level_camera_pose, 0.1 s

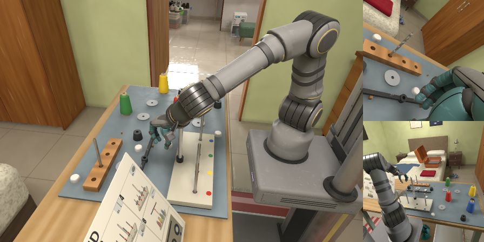R -46 460 520, 1 100 3, -74 -2 67, 26, tips 12 20 105, 18 59 106, 3 59 106. Base. Camera 662, 2 59 81, 100 -3 0
R489615380501600503426498567026t500500500i500500500m500500500 B500500500

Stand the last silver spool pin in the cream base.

R469615388499600502414498550026
